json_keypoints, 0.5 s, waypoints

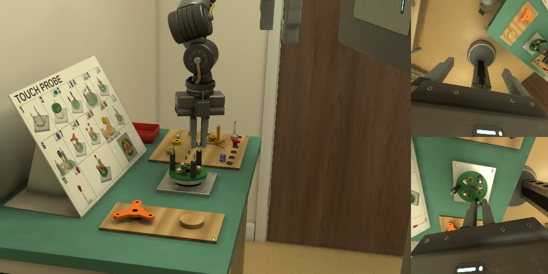R 407 -293 112, 1 -1 -100, -100 -1 -1, 13. L 365 127 452, 0 0 -100, 0 -100 0, 110. Camera 638 967 592, -18 -92 -34, -98 18 3
{"right": {"points": [406.2, -292.6, 231.6, 423.1, -293.2, 111.7, 390.5, -293.6, 111.5]}, "left": {"points": [365.1, 127.4, 572.4, 365.2, 62.4, 452.4, 365.1, 192.4, 452.4]}}

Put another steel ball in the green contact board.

{"right": {"points": [406.7, -291.2, 191.3, 422.2, -291.8, 71.3, 392.5, -292.2, 71.2]}, "left": {"points": [365.3, 127.8, 572.3, 365.5, 62.7, 452.3, 365.1, 192.7, 452.2]}}
